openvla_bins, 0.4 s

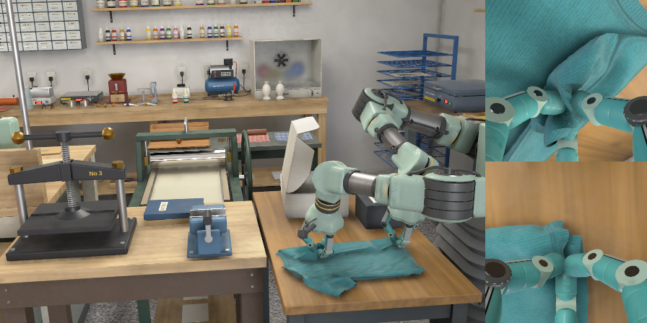R 417 212 1411, -3 83 56, 86 31 -41, 0, tips 0 -9 143, 6 3 142, -6 4 142. L 199 228 1372, -4 80 60, -97 -17 17, 3, tips 0 11 143, 8 -3 141, -8 -3 142. Base. Camera 622, -3 -96 -27

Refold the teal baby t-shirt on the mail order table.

128 128 129 130 128 129 21 128 128 128 128 128 128 128 128 128 129 128 122 128 128 128 14 128 128 128 128 128 128 128 128 128 128 128 128
